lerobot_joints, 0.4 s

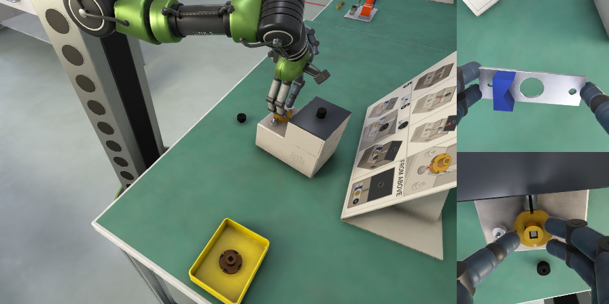R joints 2 -2 100 36 -79 115, 484 -171 115, 1 0 -100, -48 -88 0, 23, tips 0 -21 145, 12 19 146, -12 20 146. L joints -14 -4 101 36 -89 42, 495 32 132, 54 -24 -81, -71 -64 -28, 90, tips 0 53 146, 12 -54 147, -12 -54 147. Torso joints 816. Base. Camera 479 -709 522, -16 65 -74, 97 24 0
{"right_j1.pos": 1.8, "right_j2.pos": -2.2, "right_j3.pos": 99.7, "right_j4.pos": 35.7, "right_j5.pos": -79.0, "right_j6.pos": 115.3, "right_grip.pos": 18, "right_thumb_x.pos": 0.0, "right_thumb_y.pos": -20.7, "right_thumb_z.pos": 145.2, "right_index_x.pos": 11.5, "right_index_y.pos": 19.0, "right_index_z.pos": 146.5, "right_middle_x.pos": -11.5, "right_middle_y.pos": 19.6, "right_middle_z.pos": 146.5, "left_j1.pos": -14.5, "left_j2.pos": -4.3, "left_j3.pos": 100.7, "left_j4.pos": 36.3, "left_j5.pos": -88.9, "left_j6.pos": 42.2, "left_grip.pos": 71, "left_thumb_x.pos": 0.0, "left_thumb_y.pos": 52.7, "left_thumb_z.pos": 145.5, "left_index_x.pos": 11.5, "left_index_y.pos": -54.0, "left_index_z.pos": 146.9, "left_middle_x.pos": -11.5, "left_middle_y.pos": -54.0, "left_middle_z.pos": 146.6, "t1.pos": 816.2, "forward.pos": 0.0, "left.pos": 0.0, "turn_left.pos": 0.0}

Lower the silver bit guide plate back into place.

{"right_j1.pos": 4.2, "right_j2.pos": -6.4, "right_j3.pos": 110.9, "right_j4.pos": 37.1, "right_j5.pos": -76.6, "right_j6.pos": 110.5, "right_grip.pos": 19, "right_thumb_x.pos": 0.0, "right_thumb_y.pos": -21.3, "right_thumb_z.pos": 145.0, "right_index_x.pos": 11.5, "right_index_y.pos": 19.6, "right_index_z.pos": 146.5, "right_middle_x.pos": -11.5, "right_middle_y.pos": 19.3, "right_middle_z.pos": 146.2, "left_j1.pos": -23.0, "left_j2.pos": 1.8, "left_j3.pos": 95.2, "left_j4.pos": 38.4, "left_j5.pos": -87.1, "left_j6.pos": 59.9, "left_grip.pos": 59, "left_thumb_x.pos": 0.0, "left_thumb_y.pos": 21.9, "left_thumb_z.pos": 142.6, "left_index_x.pos": 11.5, "left_index_y.pos": -29.0, "left_index_z.pos": 146.0, "left_middle_x.pos": -11.5, "left_middle_y.pos": -27.0, "left_middle_z.pos": 145.7, "t1.pos": 816.2, "forward.pos": 0.0, "left.pos": -0.1, "turn_left.pos": 0.0}
